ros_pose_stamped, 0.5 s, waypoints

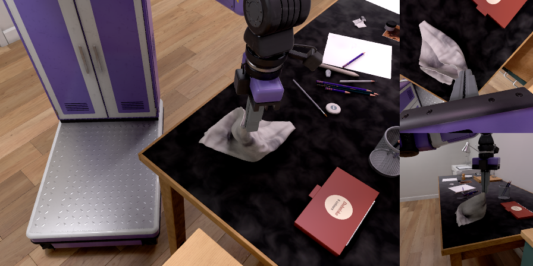R 471 516 922, 0 -1 -100, 100 8 0, 2. Camera 920 382 1436, -64 4 -77, 5 100 1
pose: {position: {x: 0.4707, y: 0.5159, z: 0.9221}, orientation: {x: 0.678, y: 0.735, z: -0.003, w: 0.001}}
gripper: {position: 0.0017}

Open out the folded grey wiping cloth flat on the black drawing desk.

pose: {position: {x: 0.4960, y: 0.5158, z: 0.9101}, orientation: {x: 0.678, y: 0.735, z: 0.000, w: 0.001}}
